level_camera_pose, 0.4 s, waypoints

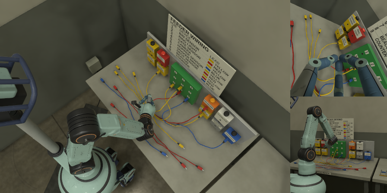R -38 1119 478, 7 44 90, 97 -24 4, 4, tips 0 -10 147, 9 5 147, -8 5 146. Base. Camera 1343, -5 92 40, 100 5 0
R491780370507544590597476504004t500500500i500500500m500500500 B500500500

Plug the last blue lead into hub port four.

R461777393476546585585468541004t500500499
